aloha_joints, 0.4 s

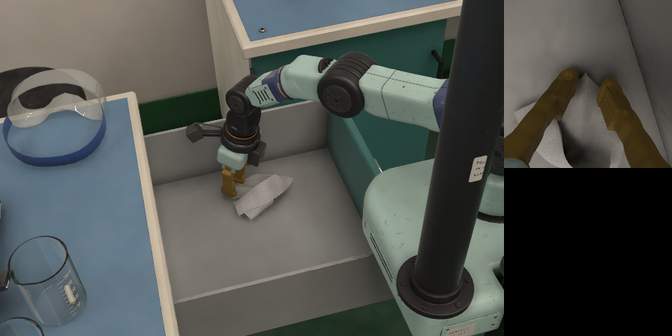R joints -43 85 40 3 44 -12, 384 309 18, 12 17 -98, 79 -61 0, 21. Torso joints 580. Camera -449 408 889, 70 -11 -71, -23 -97 -7
[-0.743, 1.478, 0.700, 0.056, 0.761, -0.204, 0.21, 0.580]

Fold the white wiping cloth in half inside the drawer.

[-0.741, 1.485, 0.697, 0.056, 0.758, -0.205, 0.16, 0.579]
